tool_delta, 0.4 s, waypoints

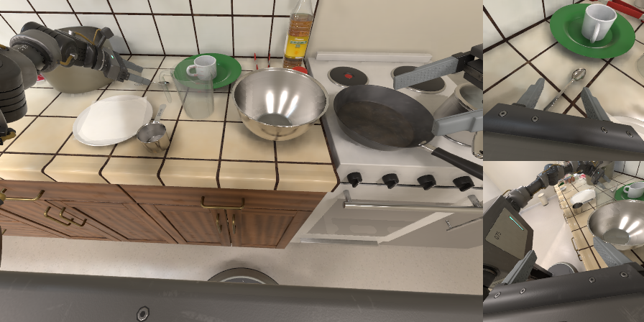R 250 170 229, -89 45 6, 13 13 98, 110. L -367 399 685, 60 66 46, 53 12 -84, 71. Camera 445, 0 81 59, 100 0 0

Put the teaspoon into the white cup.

R500499500 L484502521500501500465
